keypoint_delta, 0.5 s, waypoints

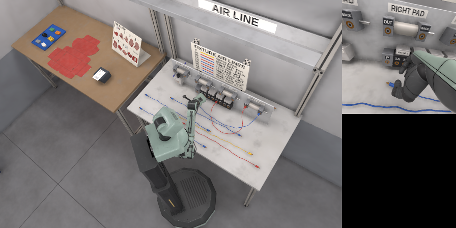R -60 1851 1190, -26 90 35, 79 -1 61, 12, tips 23 35 128, 23 78 130, 8 53 90, -13 48 79. Base. Camera 1925, -13 86 50, 99 15 0

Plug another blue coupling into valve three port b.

R493575515494499497501499503t500500500i500501500m500500500r500500500 B500500500
